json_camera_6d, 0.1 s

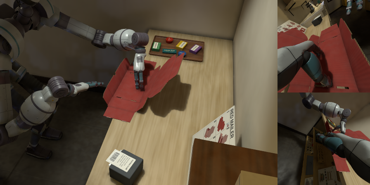R -298 51 1628, 19 71 68, 60 -63 49, 59, tips 89 108 107, 47 180 115, 7 194 120. L -5 -80 1810, 0 76 66, -7 -65 75, 117, tips 22 10 152, 30 -126 155, 6 -129 154. Base. Camera 1979, 2 -74 -67
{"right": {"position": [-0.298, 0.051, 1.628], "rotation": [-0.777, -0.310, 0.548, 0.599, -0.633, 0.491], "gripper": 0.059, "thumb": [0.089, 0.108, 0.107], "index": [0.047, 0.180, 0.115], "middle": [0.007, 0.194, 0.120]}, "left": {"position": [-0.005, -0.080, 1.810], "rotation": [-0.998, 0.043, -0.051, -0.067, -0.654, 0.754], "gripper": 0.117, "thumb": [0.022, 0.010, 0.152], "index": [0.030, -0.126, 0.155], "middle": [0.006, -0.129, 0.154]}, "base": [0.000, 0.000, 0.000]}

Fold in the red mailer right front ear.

{"right": {"position": [-0.288, 0.074, 1.579], "rotation": [-0.790, -0.350, 0.503, 0.605, -0.580, 0.546], "gripper": 0.058, "thumb": [0.088, 0.108, 0.107], "index": [0.047, 0.181, 0.115], "middle": [0.007, 0.194, 0.120]}, "left": {"position": [-0.007, -0.066, 1.820], "rotation": [-0.998, 0.031, -0.062, -0.067, -0.671, 0.739], "gripper": 0.102, "thumb": [0.024, 0.006, 0.153], "index": [0.030, -0.128, 0.155], "middle": [0.006, -0.129, 0.155]}, "base": [0.000, 0.000, 0.000]}
